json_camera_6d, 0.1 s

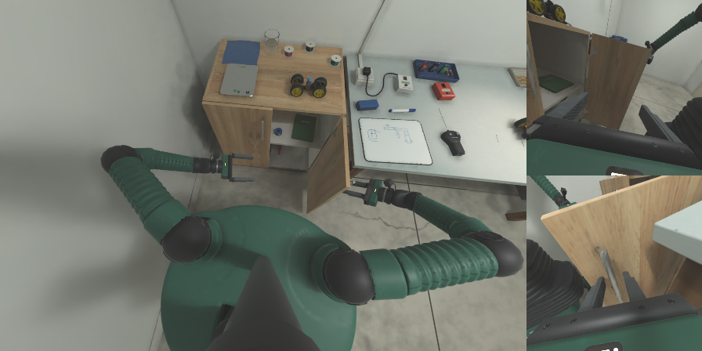R 398 55 860, -74 -18 65, 48 -82 32, 40. L -61 -36 884, 96 4 27, 6 92 -38, 110. Base. Camera 1493, 0 -36 -93
{"right": {"position": [0.398, 0.055, 0.860], "rotation": [-0.476, -0.545, -0.690, 0.478, -0.819, 0.317], "gripper": 0.040}, "left": {"position": [-0.061, -0.036, 0.884], "rotation": [0.267, -0.383, -0.884, 0.065, 0.923, -0.380], "gripper": 0.110}, "base": [0.000, 0.000, 0.000]}

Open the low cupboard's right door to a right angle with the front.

{"right": {"position": [0.410, 0.059, 0.850], "rotation": [-0.476, -0.545, -0.690, 0.479, -0.819, 0.316], "gripper": 0.043}, "left": {"position": [-0.061, -0.036, 0.884], "rotation": [0.266, -0.382, -0.885, 0.065, 0.923, -0.379], "gripper": 0.110}, "base": [0.000, 0.000, 0.000]}
